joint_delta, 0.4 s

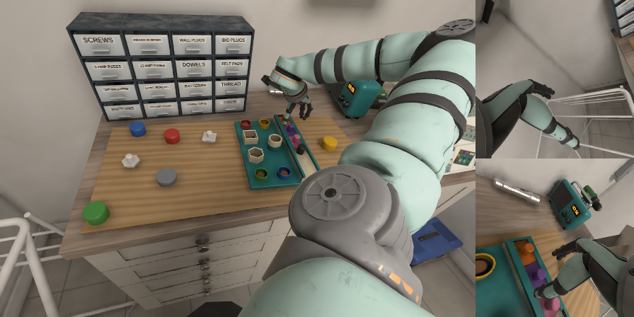R joints 61 118 -81 105 -136 93 -88, 286 -653 93, 0 0 -100, -32 -95 0, 67, tips 13 0 104, 19 79 107, 5 79 105. L joints 115 76 -69 105 125 -108 91, 480 201 369, 0 0 -100, -100 0 0, 81, tips 13 10 103, 18 -89 104, 3 -90 105. Torso joints 271. Base. Head -52 42. Camera 93 -67 490, 39 -58 -71, -78 -62 8

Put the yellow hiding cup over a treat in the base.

R521596370524537326509499t500500500i500504498m500500500 L499500500500499501500500 B500500500 E501500
